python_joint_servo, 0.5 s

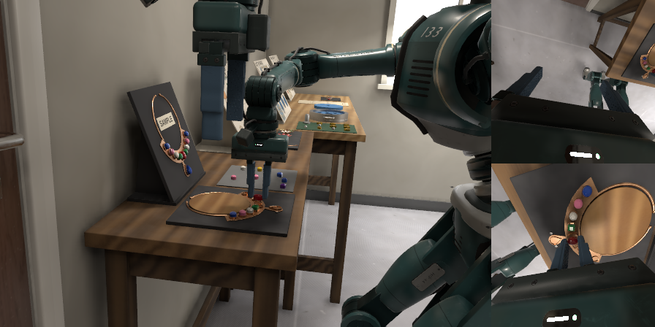R joints 83 7 -95 88 83 -84 -8, 418 45 45, -1 -1 -100, 100 0 -1, 19. L joints -21 116 27 95 115 -91 17, 412 435 263, 0 0 -100, 0 -100 0, 110. Torso joints 354. Base. Camera 309 927 349, 15 -95 -26, -99 -17 4
right.servo_j([1.443, 0.119, -1.657, 1.534, 1.451, -1.472, -0.140])
right.gripper.move(0.019)
left.servo_j([-0.370, 2.032, 0.469, 1.664, 2.002, -1.586, 0.288])
left.gripper.move(0.110)
torso.move(0.354)
base.move(0.000, 0.000, 0.000)

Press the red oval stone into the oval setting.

right.servo_j([1.421, 0.118, -1.671, 1.529, 1.431, -1.454, -0.143])
right.gripper.move(0.009)
